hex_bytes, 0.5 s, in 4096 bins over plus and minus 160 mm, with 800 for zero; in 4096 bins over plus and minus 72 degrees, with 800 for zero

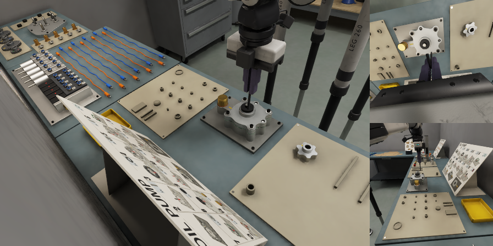R 112 365 461, -2 100 -1, 72 1 -69, 4. Base. Camera 527, -9 71 70, 99 13 0

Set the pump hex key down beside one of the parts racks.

41BB1889A8067C5851FFF800800800
